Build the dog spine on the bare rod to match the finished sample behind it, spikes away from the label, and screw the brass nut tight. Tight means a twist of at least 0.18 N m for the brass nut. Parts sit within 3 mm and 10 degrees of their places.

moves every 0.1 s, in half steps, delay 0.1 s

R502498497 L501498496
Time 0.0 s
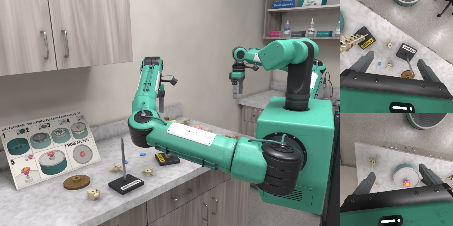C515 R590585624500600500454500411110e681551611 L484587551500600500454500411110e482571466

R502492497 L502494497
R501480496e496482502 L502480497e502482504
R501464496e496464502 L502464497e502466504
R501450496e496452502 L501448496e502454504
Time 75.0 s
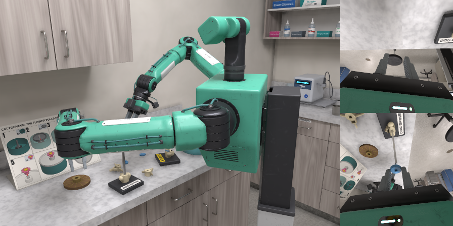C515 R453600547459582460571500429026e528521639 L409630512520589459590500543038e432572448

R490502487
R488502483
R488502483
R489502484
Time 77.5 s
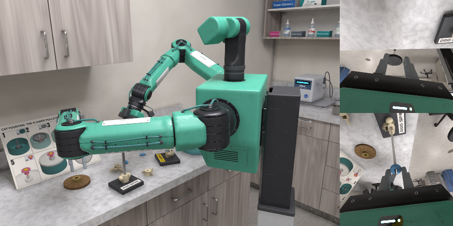C515 R448609542459582459571500429026e518524634 L409630512520589459590500543038e432572448

R504490501
hold
hold
hold
hold
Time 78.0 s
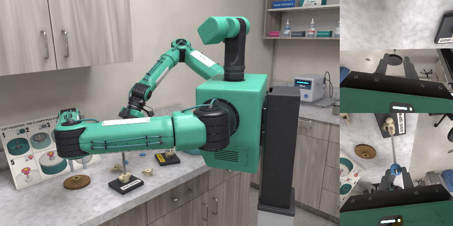C515 R448608542459582460571500429026e519524634 L409630512520589459590500543038e432572448

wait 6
R503498500
hold
R501498498
hold
hold
R501500498
hold
R501502498
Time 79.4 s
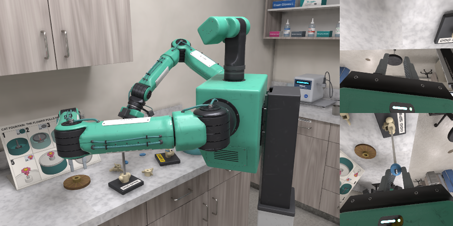C515 R448608542459582460571500429026e518524633 L409630512520589459590500543038e432572448

hold
R501502498
R501502498
R503502500
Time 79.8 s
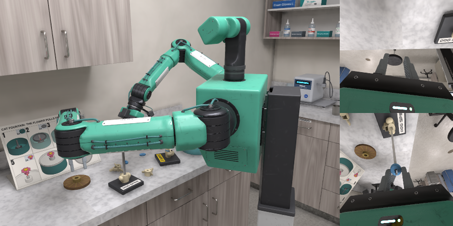C515 R448609542460582460571500429026e518524633 L409630512520589459590500543038e432572448

R501502498
R501502498
hold
R501502498
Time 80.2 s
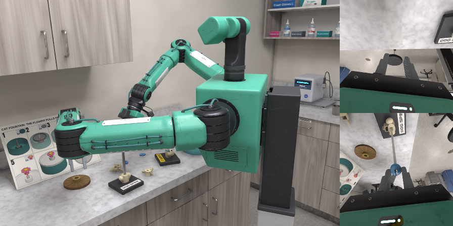C515 R448609542460582460571500429026e518524633 L409630512520589459590500543038e432572448

R502502497
R502502497
R502502497
R502504497
